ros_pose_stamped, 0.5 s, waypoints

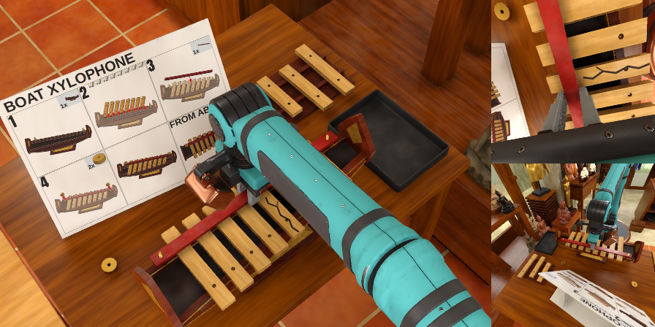R 736 28 127, 0 0 -100, -99 -16 0, 21. Camera 160 292 1140, 52 -24 -82, -49 -87 -5
pose: {position: {x: 0.7364, y: 0.0284, z: 0.1270}, orientation: {x: -0.762, y: 0.648, z: 0.001, w: 0.002}}
gripper: {position: 0.0210}

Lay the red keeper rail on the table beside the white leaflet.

pose: {position: {x: 0.7412, y: 0.0371, z: 0.1770}, orientation: {x: -0.762, y: 0.647, z: -0.003, w: 0.002}}
gripper: {position: 0.0001}
